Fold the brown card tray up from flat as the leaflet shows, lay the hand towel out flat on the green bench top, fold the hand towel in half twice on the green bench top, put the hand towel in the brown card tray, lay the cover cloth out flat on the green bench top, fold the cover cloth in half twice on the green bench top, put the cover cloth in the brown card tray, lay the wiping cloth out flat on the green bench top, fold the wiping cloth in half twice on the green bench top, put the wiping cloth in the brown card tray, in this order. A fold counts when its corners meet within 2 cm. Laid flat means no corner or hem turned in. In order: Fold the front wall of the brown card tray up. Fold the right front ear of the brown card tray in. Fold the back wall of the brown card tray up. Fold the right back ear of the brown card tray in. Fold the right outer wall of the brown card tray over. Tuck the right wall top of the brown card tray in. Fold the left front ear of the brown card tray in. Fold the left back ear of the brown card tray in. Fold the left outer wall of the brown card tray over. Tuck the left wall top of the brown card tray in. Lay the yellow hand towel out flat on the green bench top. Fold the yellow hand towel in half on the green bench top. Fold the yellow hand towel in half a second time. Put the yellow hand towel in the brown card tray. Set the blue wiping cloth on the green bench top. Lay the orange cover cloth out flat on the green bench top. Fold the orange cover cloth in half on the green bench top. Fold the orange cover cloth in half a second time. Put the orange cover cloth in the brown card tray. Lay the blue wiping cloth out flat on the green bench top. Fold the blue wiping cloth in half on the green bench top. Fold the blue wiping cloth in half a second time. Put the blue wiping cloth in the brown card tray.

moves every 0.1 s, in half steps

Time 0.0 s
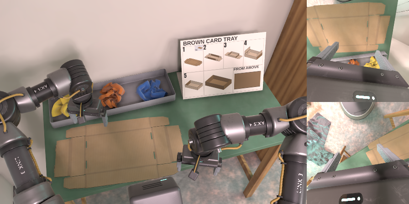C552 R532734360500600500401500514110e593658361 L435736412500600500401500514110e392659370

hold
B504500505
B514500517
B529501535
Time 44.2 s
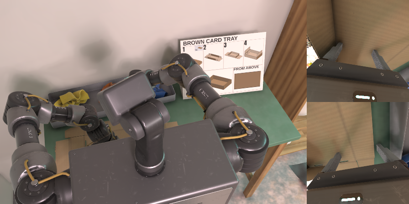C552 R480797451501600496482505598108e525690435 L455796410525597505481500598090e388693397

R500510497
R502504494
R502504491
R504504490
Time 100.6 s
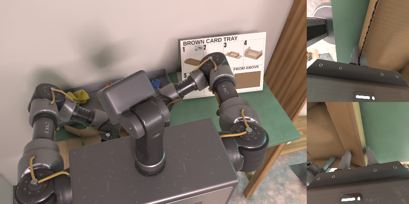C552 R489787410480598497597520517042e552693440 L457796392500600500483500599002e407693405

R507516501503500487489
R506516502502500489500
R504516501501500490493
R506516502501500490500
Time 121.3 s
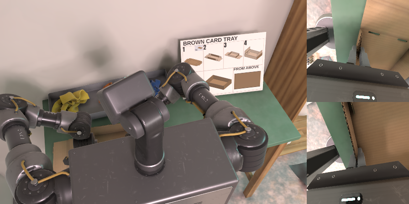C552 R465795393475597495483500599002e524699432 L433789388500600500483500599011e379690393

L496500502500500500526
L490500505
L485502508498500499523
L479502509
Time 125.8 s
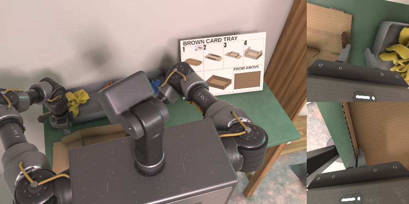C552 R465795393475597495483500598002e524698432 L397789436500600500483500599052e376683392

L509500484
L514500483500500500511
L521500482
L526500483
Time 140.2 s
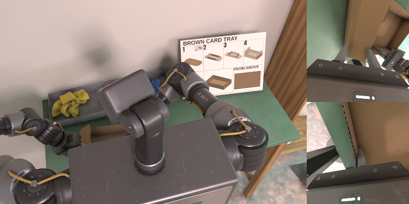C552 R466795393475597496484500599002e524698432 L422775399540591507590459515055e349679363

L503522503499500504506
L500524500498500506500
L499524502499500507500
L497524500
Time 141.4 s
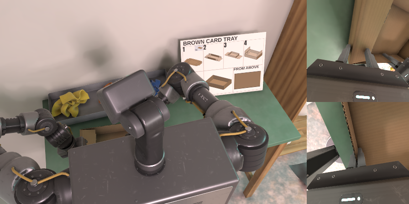C552 R465795393475597496484500599002e524698432 L422784399527596505595473516044e356684372

L501516498496500510500
L501512498498500509500
hold
hold
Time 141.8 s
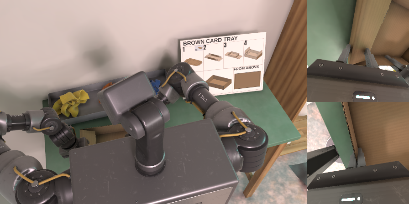C552 R465795393475597496484500599002e524698432 L422786399522598504596478516044e359684376

R498504499500498500500
hold
hold
L501510498499500504500
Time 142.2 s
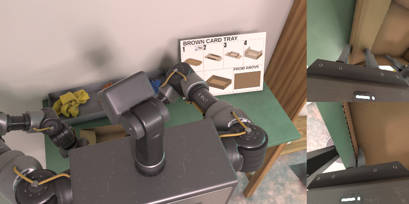C552 R465795393475597496484500599002e524698432 L422786399522598504596478516043e359684376

L501516498496500510497
L501520498495500515500
L500522500497500516493
L497524500498500514500
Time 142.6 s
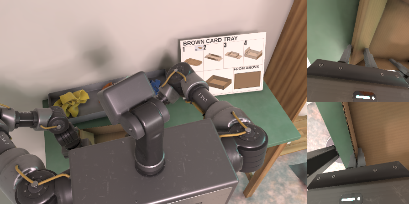C552 R465795393475597496484500599002e524698432 L421788399511599502598488517038e364684382

L500522500498500511495
L500520500498500511500
L500518500498500509497
L498520499499500507500
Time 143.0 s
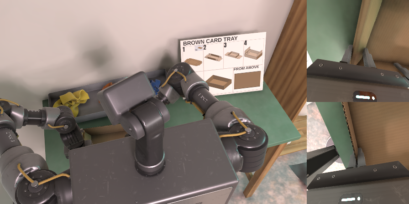C552 R465795393475597496484500599002e524698432 L420791399503600501599497516032e369686386

L498522499499498504493
L496520499
L500516500500500497493
L498514499
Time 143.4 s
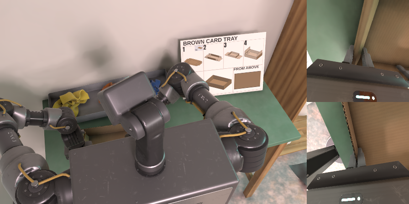C552 R465795393475597496484500599002e524698432 L419793399502600500599498516024e370687387

L496514499500500497490
L496514499500498497490
L494516498500498497490
L493516499500498497490
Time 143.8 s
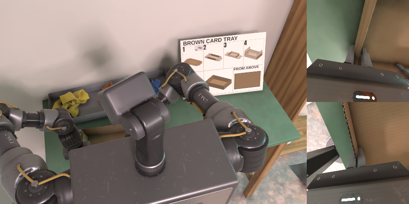C552 R465795393475597496484500599002e524698432 L419793398505600501599495516019e368687385

L493516499500500500490
L494516498499500502491
L496516499499498502492
L496516499499498502492
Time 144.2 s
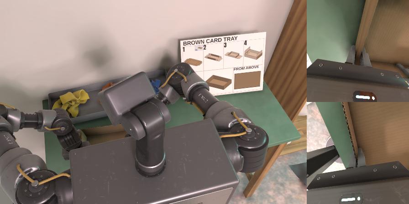C552 R465795393475597496484500599002e524698432 L418793398506600501598494516015e366687384

L496516499499498502492
L497516500499500502493
L497516500499500502493
R497504500 L498516499499498502494
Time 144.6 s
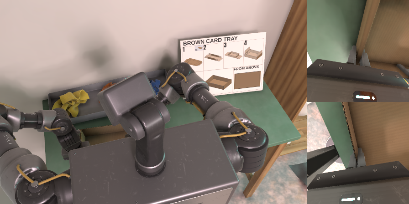C552 R465795393475597496484500599002e524698432 L418793398505600501599495516011e366687384

L500516500499498502494
L500516500498498499495
hold
hold
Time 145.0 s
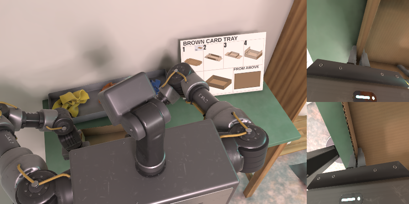C552 R465795393475597496484500599002e524698432 L418793398503600501599497516010e367687385

L500516500499500502500
L500518500498500506500
L500520500498498509500
L502522501498498509500
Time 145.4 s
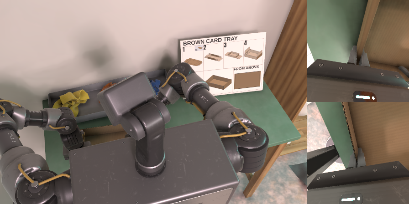C552 R465795393475597496484500599002e524698432 L418793398499600500599501517009e370687387

L503522500499498507500
L503524500498500506500
hold
hold
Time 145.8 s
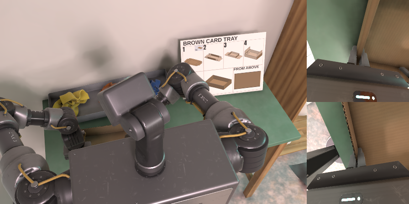C552 R465795393475597496484500599002e524698432 L418793398498600500599502516009e371687388

hold
L503516500499498502500
L503510500498498499500
L502506501500498497500
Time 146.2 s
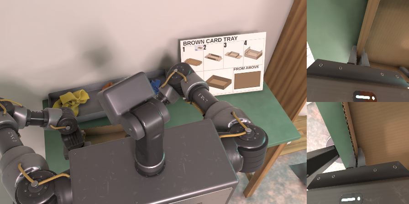C552 R465795393475597496484500599002e524698432 L418793398499600500599501516009e371687387

L502502501500500497500e496494499
L502500501
L503498500498498499513
L503496500
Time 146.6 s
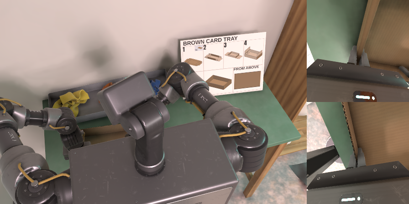C552 R465795393475597496483500599002e524698432 L418793398499600500599501517009e370686387

L504490501498498499521
L504480501
L502470501500500500510
L502458501
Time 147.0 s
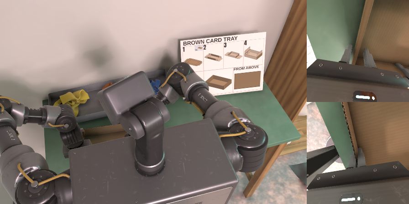C552 R465795393475597496483500599002e524698432 L418788398500600500599500517034e370684387

L499448507500500500486
L494446522
L488452538498500499474
L488470548
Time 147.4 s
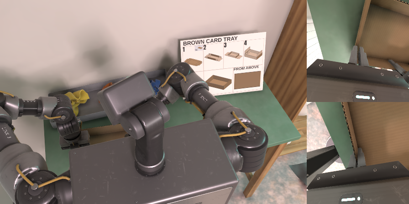C552 R465795393475597496483500599002e524698432 L417778403500600500599500517005e369675387

L488490548500500500494
L492502543
L494506534e511496509
L497512519
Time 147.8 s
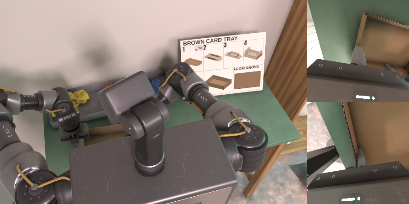C552 R465795393475597496483500599002e523698432 L415778411500600500599500517000e370674389

L499516507
L500520500
L500516500
L500514500
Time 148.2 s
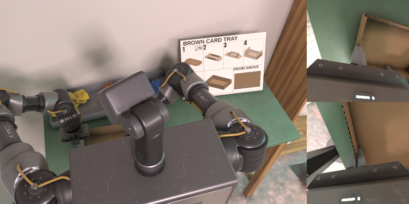C552 R465795393475597496483500599002e524698432 L415781412500600500599500517000e371676389

L500514500
hold
hold
L497514500
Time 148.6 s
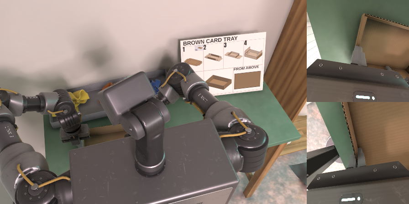C552 R465795393475597496483500599002e523698432 L416781412500600500599500517000e371676389

hold
hold
R500502500500500500514 L497506500
R500502500500500500528 L496498502500500500514
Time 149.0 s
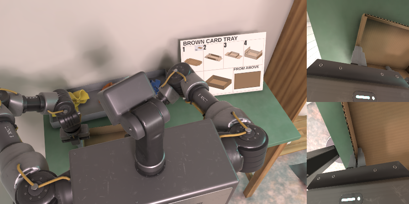C552 R465795393475597496483500599003e523698432 L415781412500600500599500517000e371676389

R501498498 L496482505
R501492498500500500523 L495466509500500500532
R501480498 L491450516
R504474498498502499503 L489444522500500500529
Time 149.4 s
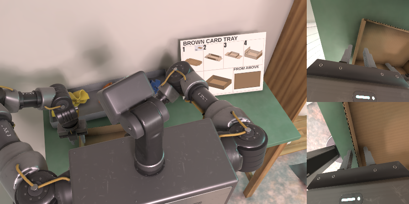C552 R465793393475597496483500599036e523697433 L414774414500600500599500517041e370672389

R504468501 L481440534
R505466504500502497505 L475444544499500502527
R505460504500504497500 L470448556e506456502
R504458501500504497505 L470454562500500500514
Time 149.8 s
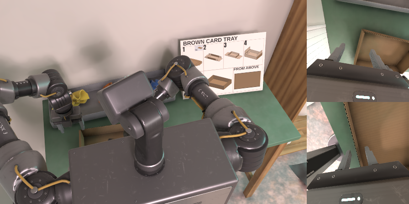C552 R466786393476597496486501599046e523691434 L409763424500600500599500517082e370663388

R507456501498506496500 L469464563
R508458499500506494505 L470474562500500500504
R510460501500508494500 L474484551
R509464502498510496505 L479492540
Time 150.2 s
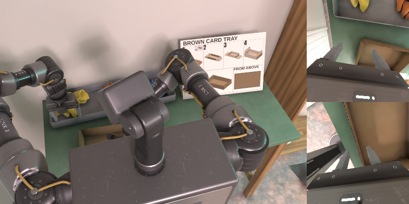C552 R468777393479598496491502600056e522684435 L403758435500600500599500517090e373660390

R510466504497514495500 L487496524
R510470506497516495506
R510470506498518493500 L500500500
R512470511498520493506
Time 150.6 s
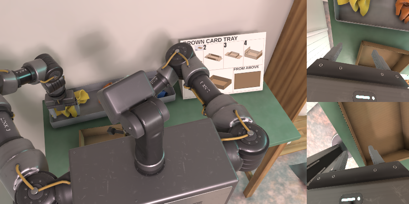C552 R470771395483598497502503600068e522678436 L402758437500600500599500517090e374660391

R512470513497524495500
R511472518497528495505e506466505
R513474519495530493500 Le500496500
R509474521495534493505
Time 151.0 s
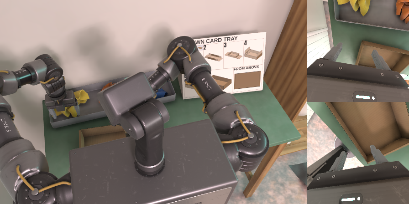C552 R472765398486599497522506597078e523672436 L402757437500600500599500517090e374660391

R509474523497536495500
R509480523497538495504
R509480526497538495500
R508484528497538495500
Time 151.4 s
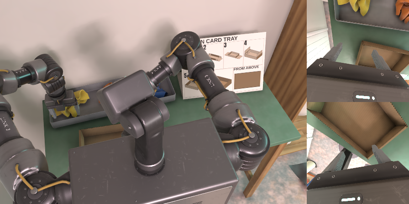C552 R474761403489599498547507588082e526668437 L402758437500600500599500517090e374659391

R508486528497536495500
R506488527497536495504
R506490524498534496500
R506494524498532496500
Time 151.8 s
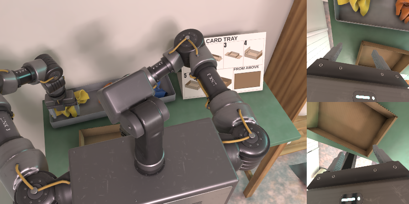C552 R475758409492600499568506573086e528666438 L402758437500600500599500517090e374659391

R506496521498530496500
R504498520498528496503
R504498517500524497500
R504498517498522499500
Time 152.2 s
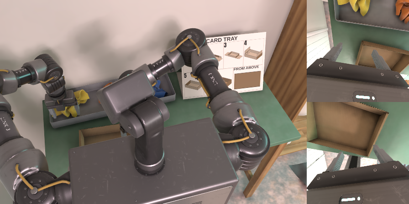C552 R476758413494600499580505559089e530666439 L402758437500600500599500517090e374659391

R505498515498522499500
R504498514498520499500
R503500508501512498500
hold
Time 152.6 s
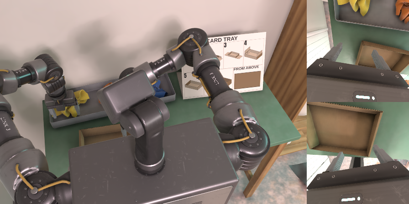C552 R477758415495600499587505550089e531666439 L402758437500600500599500517090e374659391

R500500500500500500500
hold
hold
L498502511506498502503
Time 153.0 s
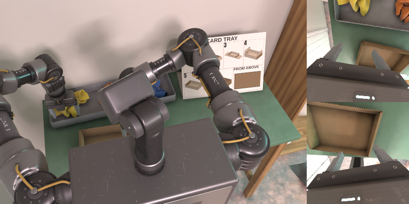C552 R477758415495600499587505550089e531666439 L402758437500600500599500517090e374659391

L493506526513498503495
L487510539522496506500
L482514548527496505487
L479518558533496508500
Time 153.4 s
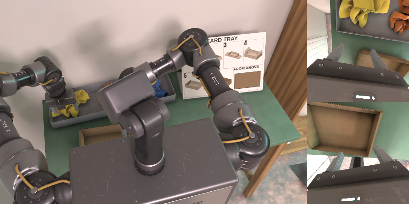C552 R477758415495600499587505550089e531666439 L399760445496599515598501519080e373661390

L476518567537494509496
L474520573540494509500
L472520571540494509496
L475518566537494509500
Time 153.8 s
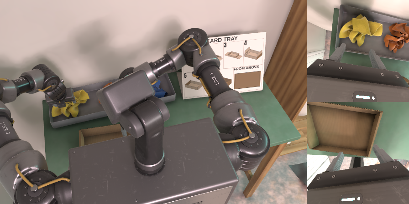C552 R477758415495600499587505550089e531666439 L394764460489591540597501524072e371667389

L481514555533496508500
L486510544527496505500e498522499
L490508533521498503500
L496502520
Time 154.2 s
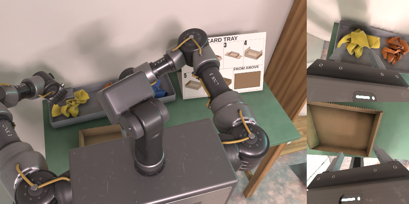C552 R477758415495600499587505550089e531666439 L391766467485583554597500526072e370672389

L498500506504500501503
hold
L500500500
hold
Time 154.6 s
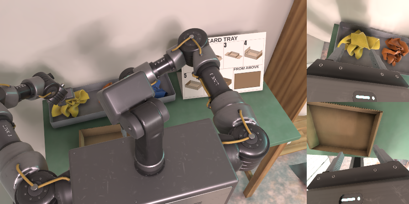C552 R477758415495600499587505550089e531666439 L391766468485582555597500526075e370673389

L500500500500500500495
hold
hold
L497500500502498491500
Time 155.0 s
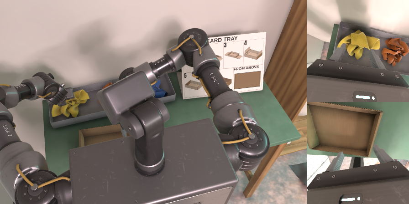C552 R477758415495600499587505550089e531666439 L391766468485582555597500526070e370673389

L494500500503494481500
L490500499503492476500
L490500499502492473497
L489502498504492471507
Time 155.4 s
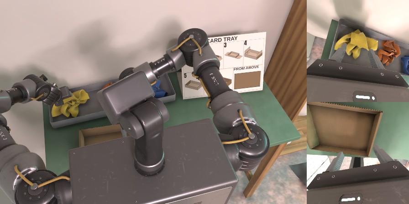C552 R477758415495600499587505550089e531666439 L389766468494583556594486530067e365675385

L489502498503492469500
L490500499502492467500
L487502499500492466495
L487502502502490464500
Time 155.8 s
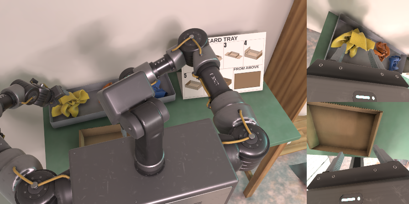C552 R477758415495600499587505550089e531666439 L387767468512581558585462536065e360678378

L487504502502490462492
L487504502500490460500
L487506502499490459496
L489508504499490462500
